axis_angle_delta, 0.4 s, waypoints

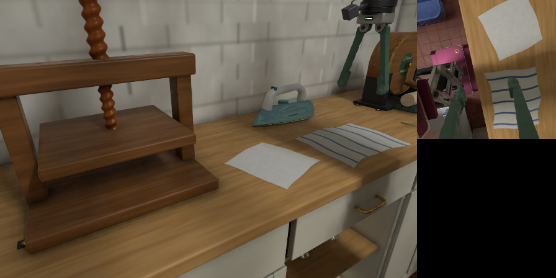R 101 -404 228, 0 -1 -100, 2 -100 1, 83. Camera 740 -28 372, -45 -80 -39, -87 50 -2

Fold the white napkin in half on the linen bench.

position: 7.3 -6.4 -5.2; rotation: 0.02 -0.03 1.00 7.8; gripper: 6.8
